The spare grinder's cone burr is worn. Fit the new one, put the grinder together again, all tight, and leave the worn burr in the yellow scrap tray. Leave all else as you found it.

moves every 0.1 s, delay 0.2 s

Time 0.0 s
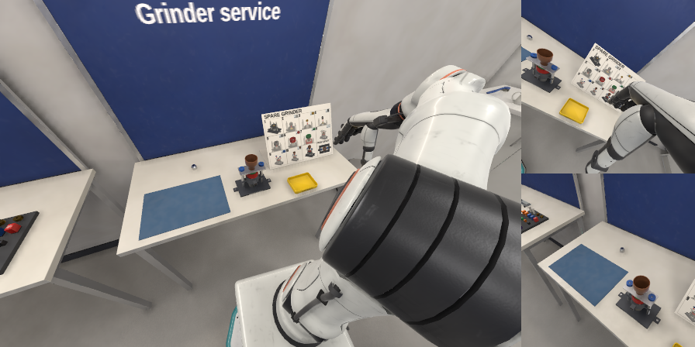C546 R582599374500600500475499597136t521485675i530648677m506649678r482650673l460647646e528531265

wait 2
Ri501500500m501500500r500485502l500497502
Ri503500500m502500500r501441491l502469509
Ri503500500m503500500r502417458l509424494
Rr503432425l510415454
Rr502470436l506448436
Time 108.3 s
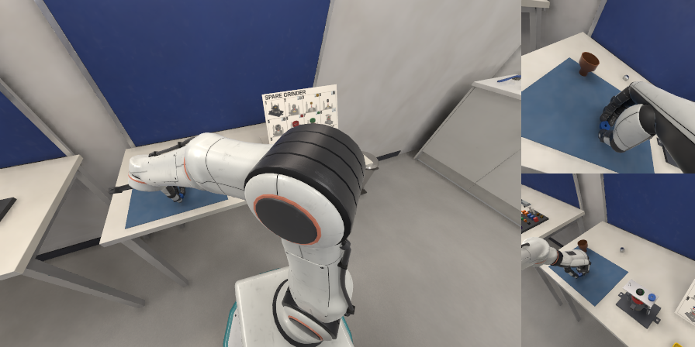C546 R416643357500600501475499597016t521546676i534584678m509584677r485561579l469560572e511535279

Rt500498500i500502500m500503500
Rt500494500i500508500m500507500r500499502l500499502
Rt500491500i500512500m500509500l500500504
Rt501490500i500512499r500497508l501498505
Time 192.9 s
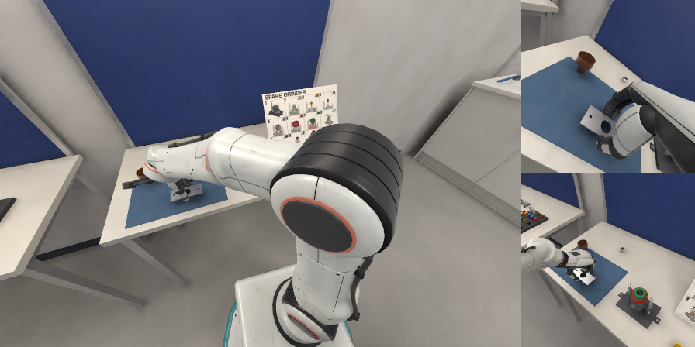C546 R423639360500600501465499594048t522531676i534601678m509601678r486561580l469560572e517533276

R502500500
hold
R502501500
R501502500
R501503500
R502502500
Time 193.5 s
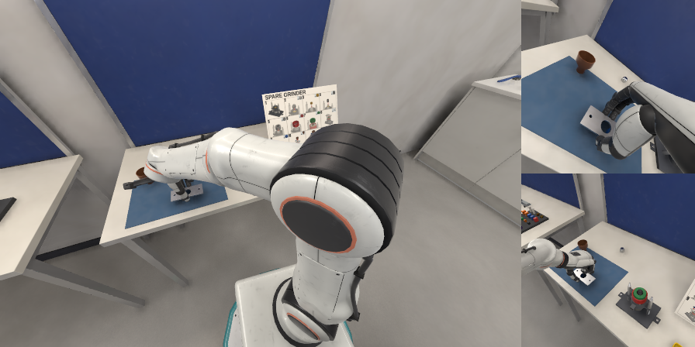C546 R423640360500600501465499594048t522531676i534601678m509601678r486561580l469560572e517533276

R502501500
R501501500
hold
hold
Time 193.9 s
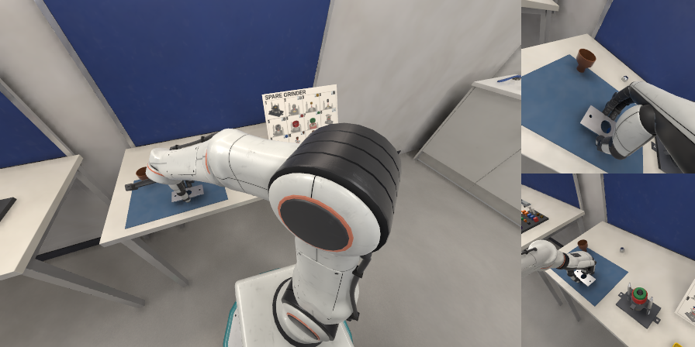C546 R423641360500600501465499594048t522531676i534601678m509601678r486561580l469560572e517533277

Rt501519496i499490498m500491497
Rt500506499i500497499m500497499
Rt500499500i500501500m500501500
Rt500499500i500501500m500501500
Rt500499500i500502500m500502500
Rt500498500i500502500m500502500
Rt500495500i500506500m500507500r500499502l500499502
Rt500490500i500509500m500510500r500500505l500500504
Rt500493500i500508500r500498505l500499505
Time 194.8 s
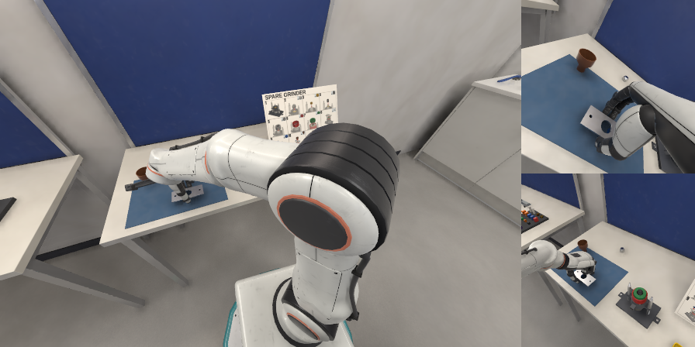C546 R423642360500600501465499594054t522528676i534603678m509603678r486561580l469560572e517533277

Rr500495506l501497508
Rr500497506
Rr500498505l501499503
Rl501500502
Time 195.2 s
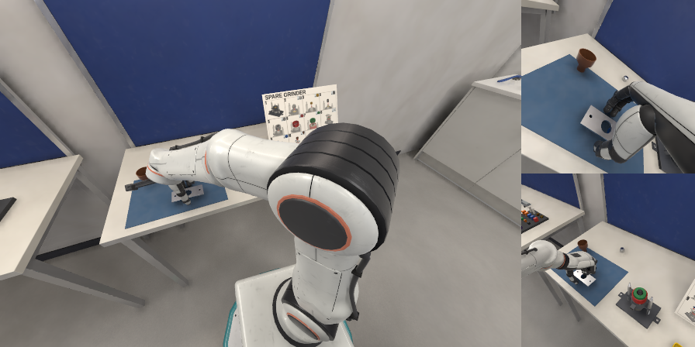C546 R423642360500600501465499594071t522520676i534612678m509613678r486558586l469558578e517533277

Rr500500503l501500502
hold
Rr500501502l500499502
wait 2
R501493499r500500501
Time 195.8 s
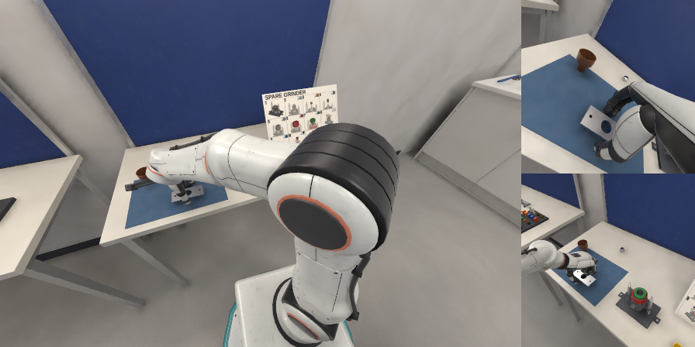C546 R423642360500600501465499594072t522520676i534613678m509613678r486556593l470556584e517533277

R501484499
R502473500
R504467502t500501500
R510464505i500499500m500499500
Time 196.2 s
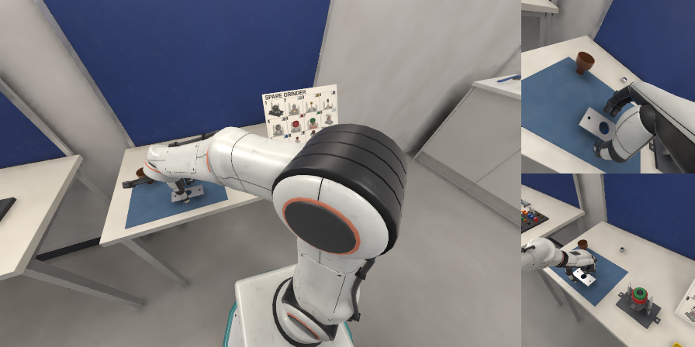C546 R423637360500600501465499594072t522520676i534613678m509613678r486557594l470555585e518533276

R517463509t500502500i500498500m500498500
R522466512t500506500i500497500m500497500r500500499l501501499
R524469514t500502500i500498500r499500500
R526471514t500504500i500498500m500498500r500500499l500500499
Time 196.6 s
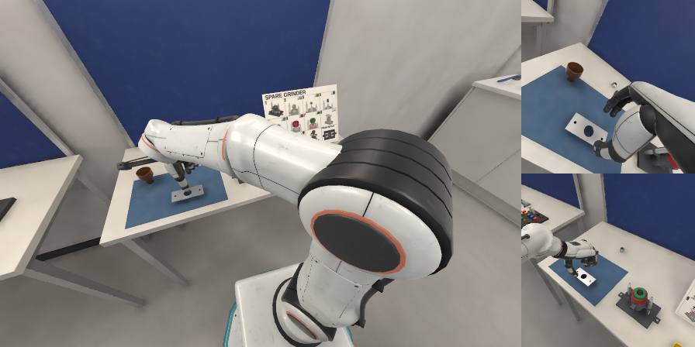C546 R428622363499600501465499594069t522521676i534611678m509612678r486557594l470555585e524532272

R528471514t500510499i499494500m500494499r500501496l500500497
R530472516t500502500i500499500m500498500r500501500l500499500
R531474518t500509499i500495500m500495499r500501498l500500498
R533481519t499495500i500501500m500501500r500500503l500500502
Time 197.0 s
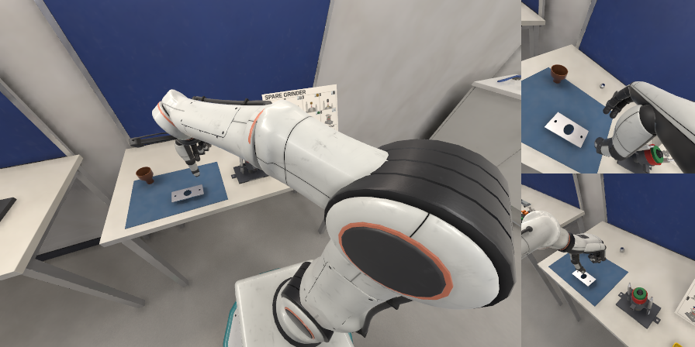C546 R439609369499600501465499594056t522529676i533607678m509607677r486557591l470556583e529532268

R535488520t500496500
R538494520i500502500m500502501
R538499519t500499501m500500501
R538499520i500499500
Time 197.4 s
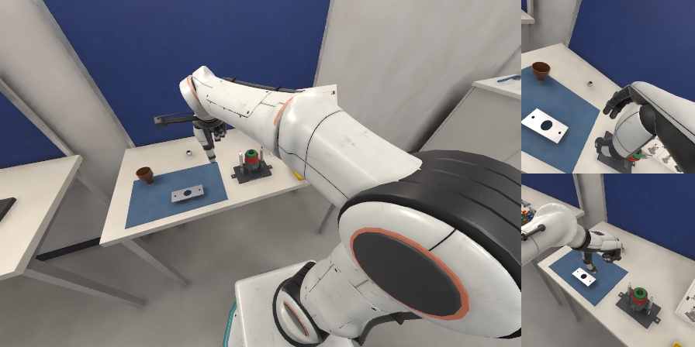C546 R454602378499600501465499594059t521527676i533607678m509607677r486557594l469555584e531532265

R537498520t500501500m500499500
R537497520t500501500
R537498519t500501500i500499500m500499500
R538499519t500505499i500499500m500497499r500500499l501500499
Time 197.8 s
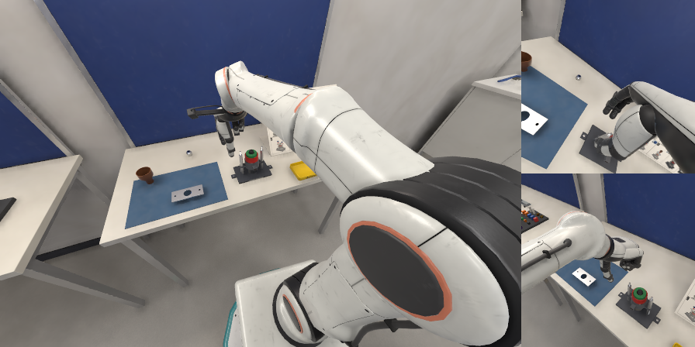C546 R470602386499600500465499594058t522527677i533606678m509607678r486557594l469556585e531532264

R537502518t500501500m500499500r500499500l501500500
R528509514
R518516510
R509516504t500499500
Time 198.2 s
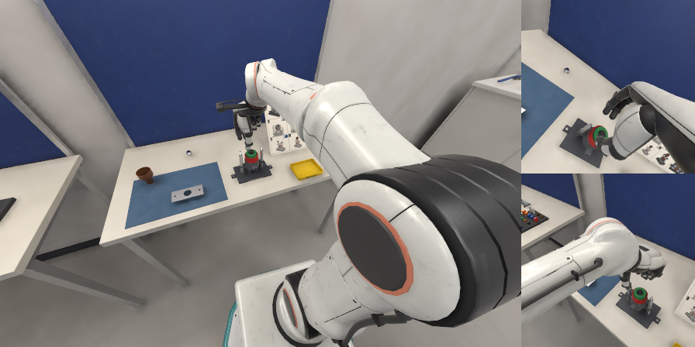C546 R485602394499600501465499594055t522529676i533605678m509605678r486557594l470555584e530532265

R503512501r500501500
R501506499
hold
hold
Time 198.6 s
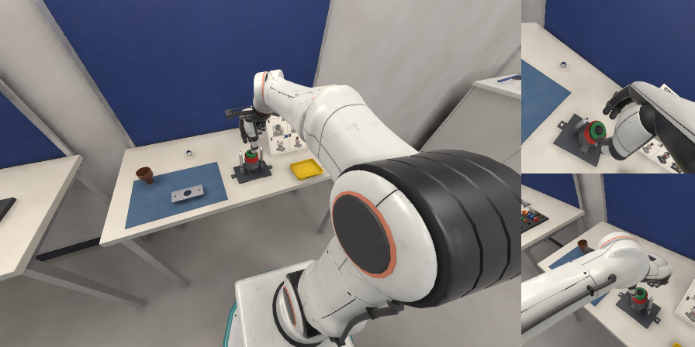C546 R488608396500600501465499594056t521528677i533605678m509605678r486557594l470555584e530532267

R500499500
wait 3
R500500500
hold
hold
R500499499
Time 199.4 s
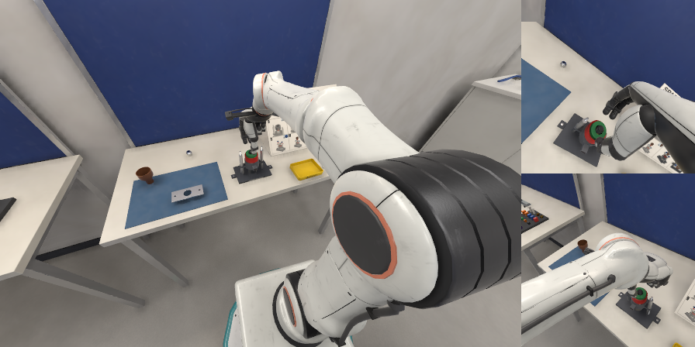C546 R488609396500600501465499594056t521528677i533605678m509605678r486557594l470556585e530532267

hold
R500500499
R500501499
R501503499
R501505499
R501507499t500502500m500499500
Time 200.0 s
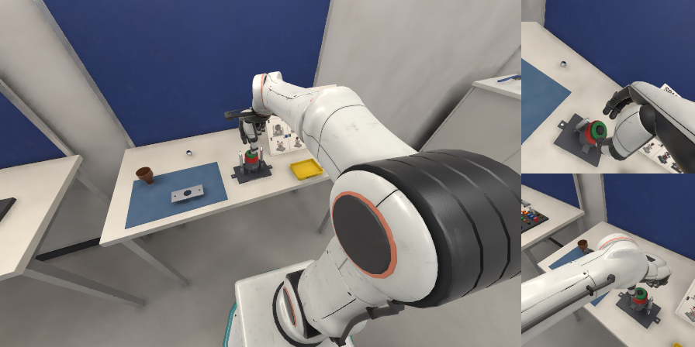C546 R488609396500600501465499594056t521528677i533605678m509605678r486557594l470556585e530532267

R501508499t500508499i500497500m500496499r500500498l500500498
R501509500t500502500i500499500m500498500r500500499l500499500
R501508500t500498500m500501500r499500500l500500501
R501507499r500500501l500500501
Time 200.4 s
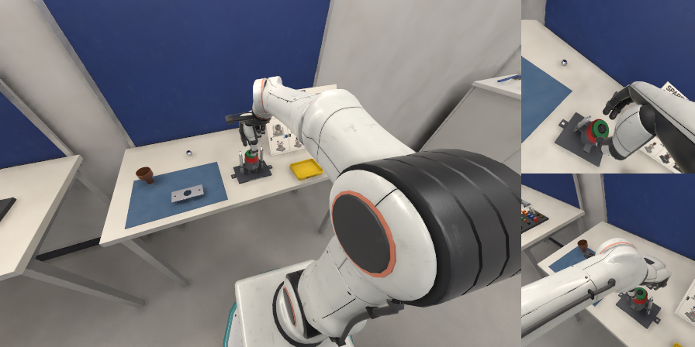C546 R488612396500600501465499594055t521529676i533605678m509605678r486557594l470556584e530532268

R501506499m500501500r500500501
R500505500
R500504500
hold
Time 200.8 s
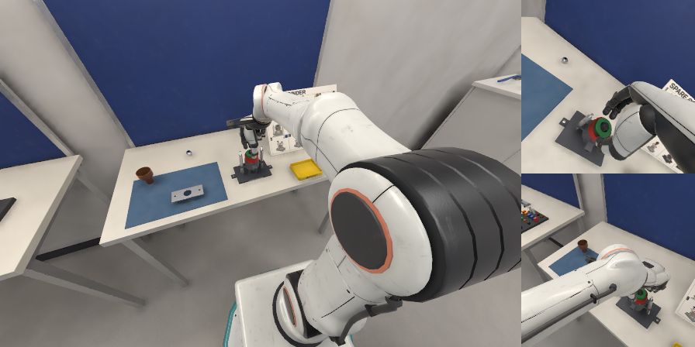C546 R488616396500600501465499594054t521529676i533604678m509605678r486557594l470555585e529532268

R501500499
R501499499
hold
hold
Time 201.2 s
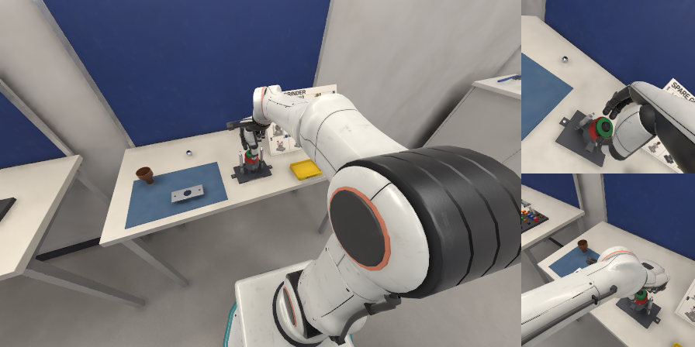C546 R488617396500600501465499594054t521528676i533604678m509604678r486557594l470555585e529532269

Rt500505500i500496500m500495500
hold
Ri500496500m500495500
Rt500503500i500496500m500495500
Rt500503500i500496500m500495500
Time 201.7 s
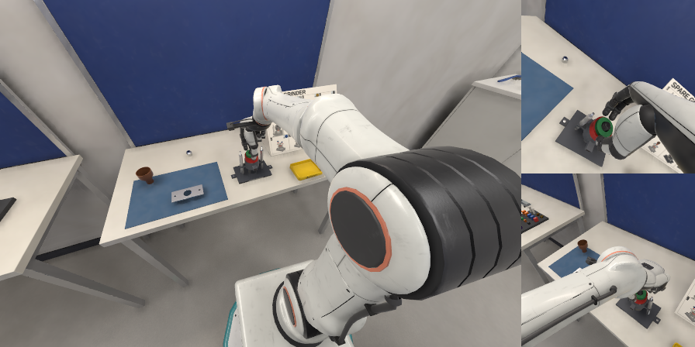C546 R488617396500600501465499594047t521532676i533601678m509601678r486557594l470555585e529532268

Rt500503500i500496500m500501500
Rt500499500i500496500
Rt500501500i500501500m500498499
Rt500508499i500498500m500494499r500500498l501500499
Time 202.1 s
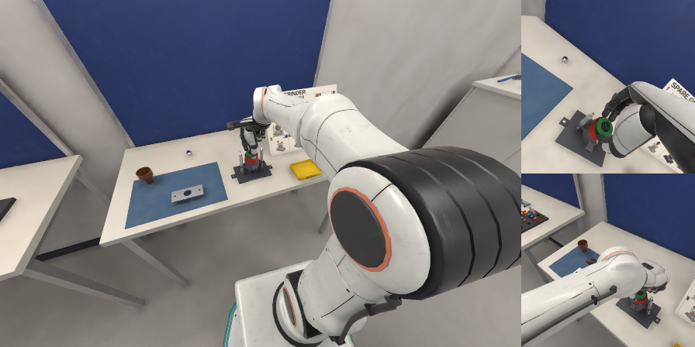C546 R488617396500600501465499594042t522534677i533597678m509597678r486557594l470555585e529532268

Rt501515497i499495499m499491498r500500496l501501496
Rt502519496i499491498m499491497r500500496
Rr500500496l501501496
R501498500t501519496i499491498m500490497r500500496l501501496
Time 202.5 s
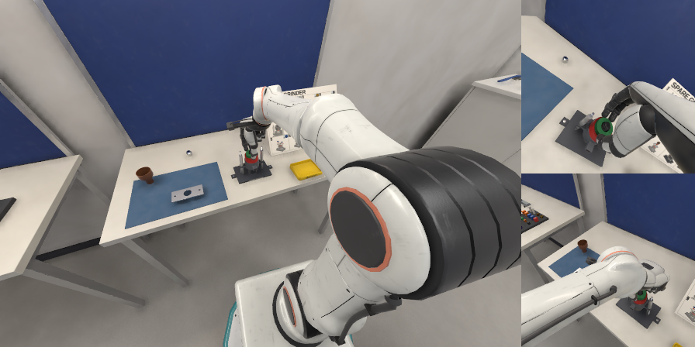C546 R488617396500600501465499594040t521535677i533596678m509597678r486557592l470556583e529532268

R501497500r500500496
R501497499m500490497r500501496l500501497
R501497499r500501496l500501497
R501496500
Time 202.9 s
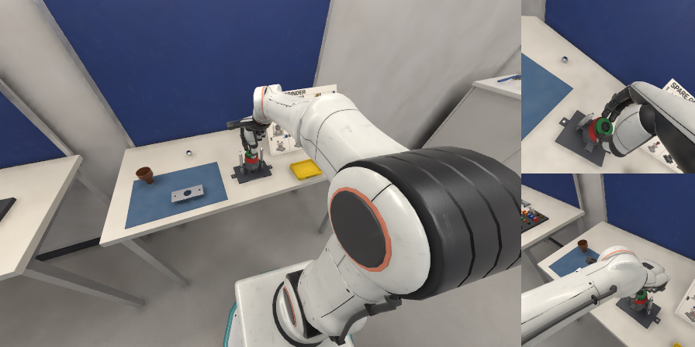C546 R488616396500600501465499594038t521536677i533595678m509596678r486557587l470557578e529532268

R500497500r499501496l500501497
hold
hold
Rr500502499l500501499
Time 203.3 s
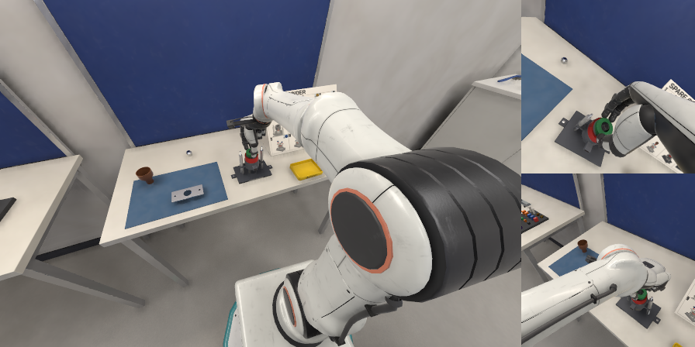C546 R489615396500600501465499594038t521536677i533595678m509596678r486558582l470558574e529532268

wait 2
R501498499r499502499
R501496499
R501494500
R501493500
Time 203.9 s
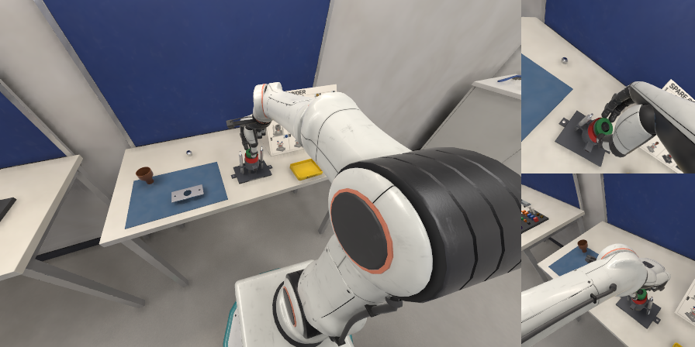C546 R488615396500600501465499594038t521536677i533595678m509596678r486561580l469560572e529532268

R501493500
R500493500
R500493500
R500493499
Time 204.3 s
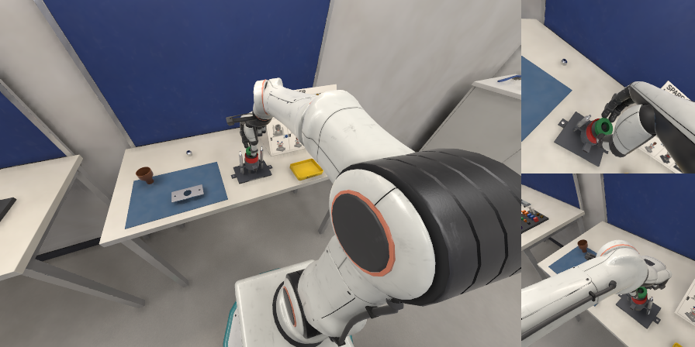C546 R489612396500600501465499594038t521536677i533595678m509596678r485561579l469560572e530532268

R500493499
R500494499
R500494500
R501495500
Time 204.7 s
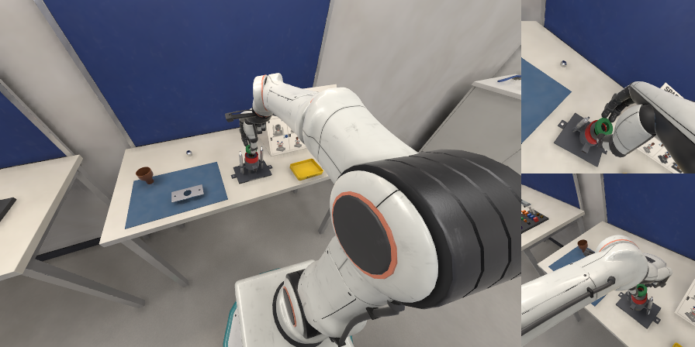C546 R488610396500600501465499594038t521536677i533595678m509596678r485561579l469560572e530532267

R501496499
hold
hold
hold
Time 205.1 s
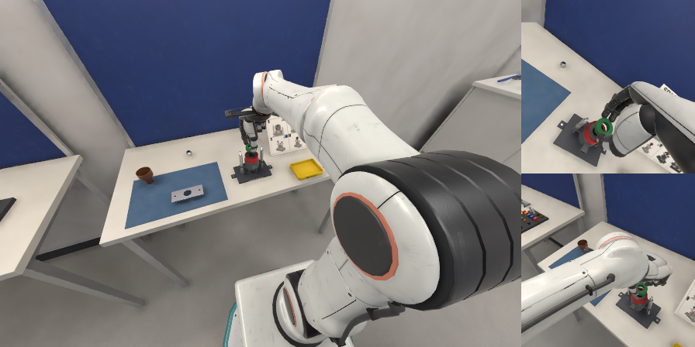C546 R488608396500600501465499594038t521536677i533595678m509596678r485561579l469560572e530532267

R500493500
R499486500
R494482499
R487482498
R476488497
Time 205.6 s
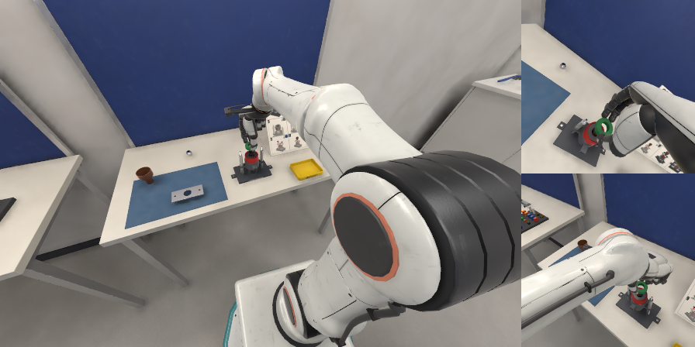C546 R488605396500600501465499594038t521536677i533595678m509596678r485561579l469560572e530532267

R468495496
R464500496
R464501495
R465501495
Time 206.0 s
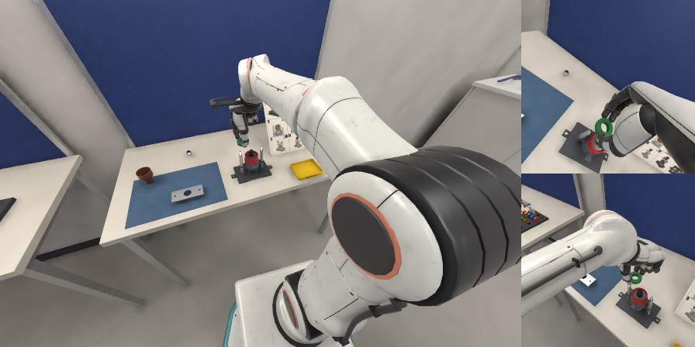C546 R478600395500600501465499594038t521536677i533595678m509596678r485561579l469560572e529532268

R465501495
R465501495
R465501495
R465501496
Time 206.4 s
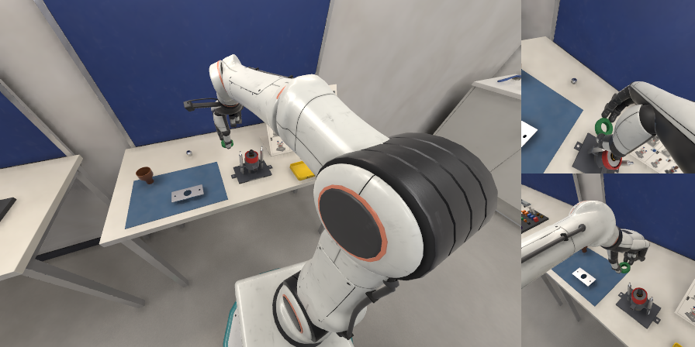C546 R463601393501600501465499594038t521536677i533595678m509596678r485561579l469560572e527532273

R465501496
R466501495
R466500495
R466500495
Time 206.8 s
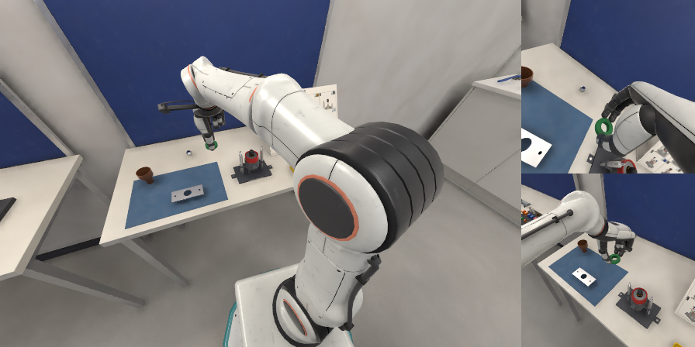C546 R449602392501600501465500594038t521536677i533595678m509596678r485561579l469560572e523533278

R466501495
R466503495
R465506494
R467510494
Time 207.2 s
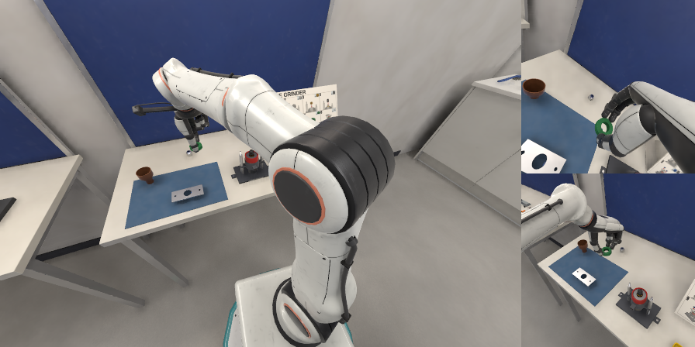C546 R432602390501600501465499594038t521536677i533595678m509596678r485561579l469560572e516534283

R470515494
R472519495
R472522497
R472522497
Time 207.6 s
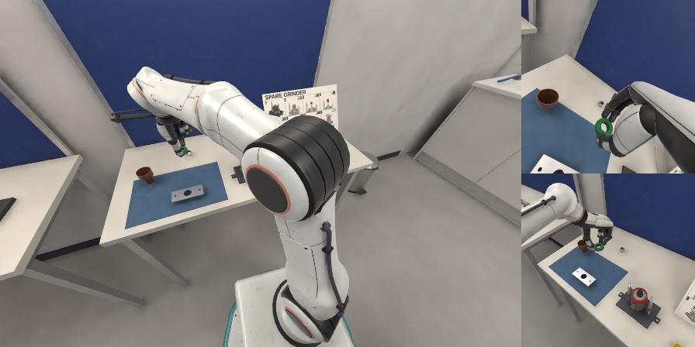C546 R418606388501600501465500594038t521536677i533595678m509596678r485561579l469560572e509537288

R473522495
R476523495
R480525495
R487529497
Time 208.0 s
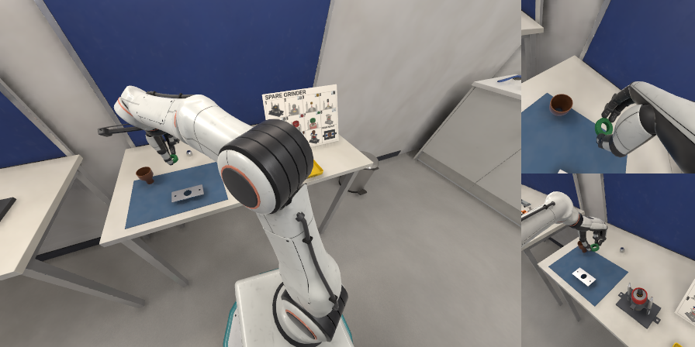C546 R406616386501600501465500594038t521536677i533595678m509596678r485561579l469560572e500541292

R493532498
R498530499
R501525499500500501500
R502518499
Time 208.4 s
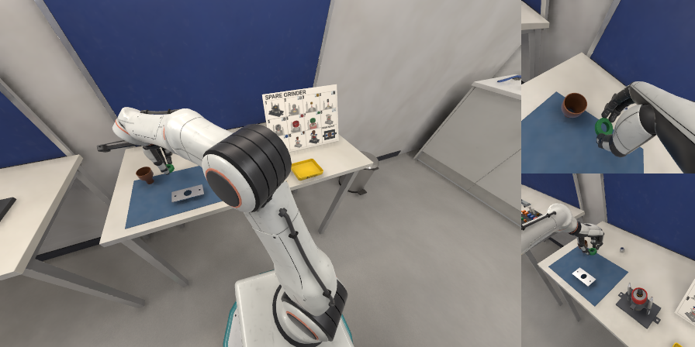C546 R397630385501600501465500594038t521536677i533595678m509596678r485561579l469560572e495544294

R502512499
R501504500
hold
hold
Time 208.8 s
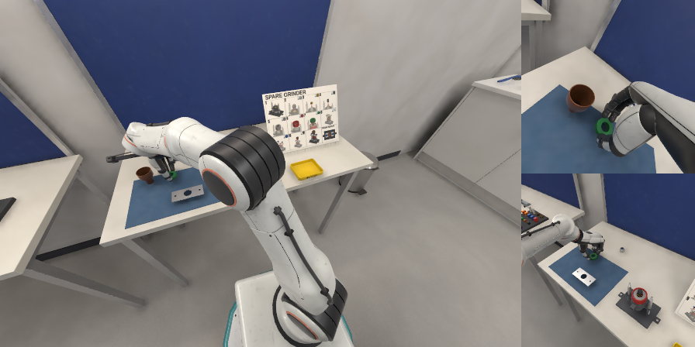C546 R397639385500600500465500594038t521536677i533595678m509596678r485561579l469560572e493545296

hold
hold
R502499499
R502498499
R502498499
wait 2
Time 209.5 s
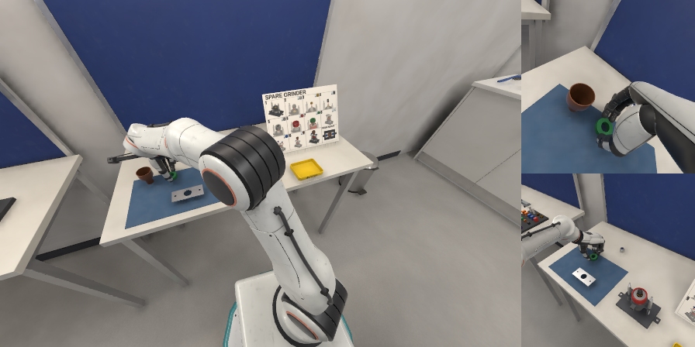C546 R397639385500600501465499594038t521536677i533595678m509596678r485561579l469560572e493545296

hold
R501500499
R501502500
R502503500
R502503499
R501502499
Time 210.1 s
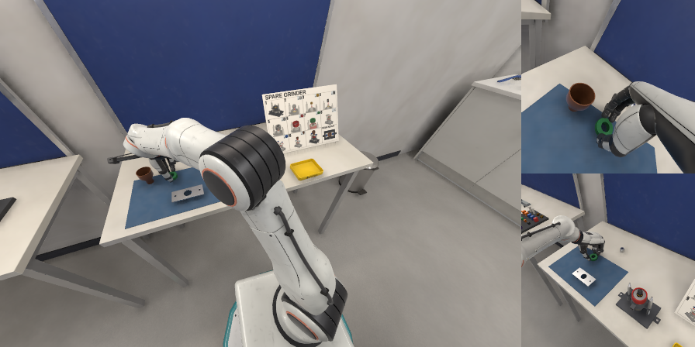C546 R398640385500600501465499594038t521536677i533595678m509596678r485561579l469560572e493545296

R501502499
hold
hold
Rt502514497i499494499m500493498
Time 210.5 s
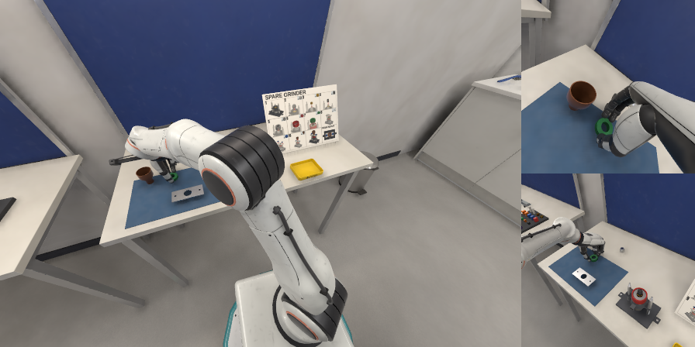C546 R398642385500600501465499594038t521536677i533595678m509596678r485561579l469560572e493545296

Rt500505499i500498499m500498499
Rt500499500i500501500m500501500
Rt500499500i500501500m500501500
Rt500498500i500502500m500501500
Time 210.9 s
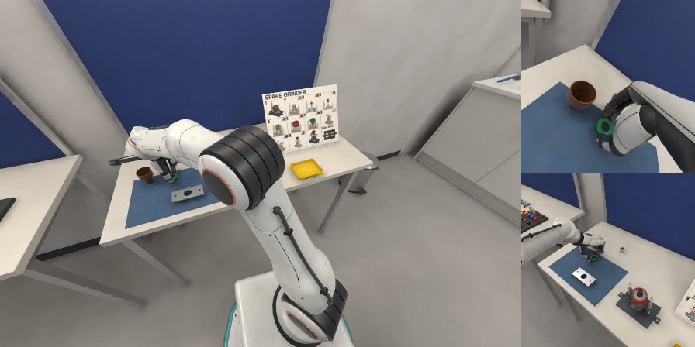C546 R398642385500600501465499594038t522536677i533595678m509596678r485561579l469560572e493545296

Rt500498500i500502500m500502500
Rt500495500i500506500m500506500r500499502l500499502
Rt500491500i500509500m500510500r500500505l500500504
Rt500493500m500507500r500497508l500498505
Rr500499504l502497508
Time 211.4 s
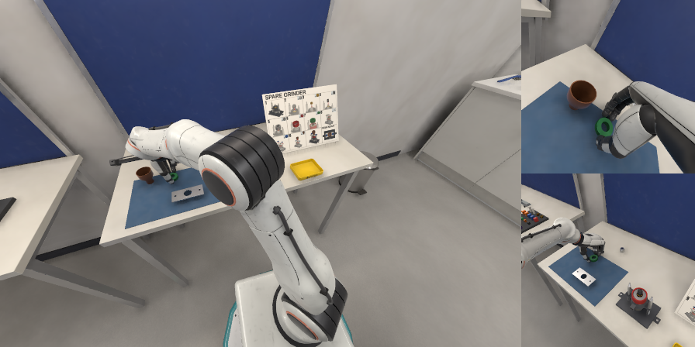C546 R398642385500600501465499594049t521531677i533601678m509602678r485561581l468559574e493545296

Rr501496506l502497505
Ri500501500r500498507l501498504
Rr500498505l500500503
Rr500500503l500500503
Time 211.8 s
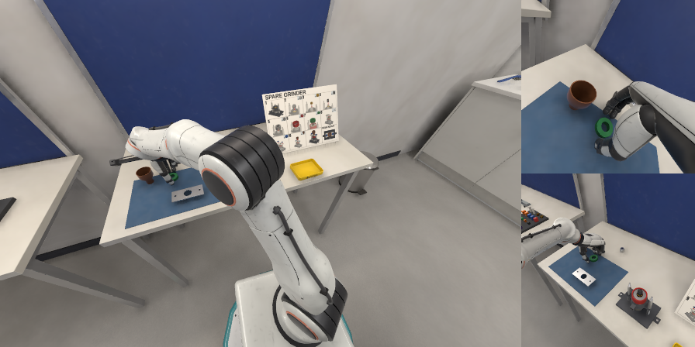C546 R398642385500600501465499594060t521525677i534607678m509607678r486557589l470556581e493545296

Rr500501501
hold
hold
R501491500
R501483500
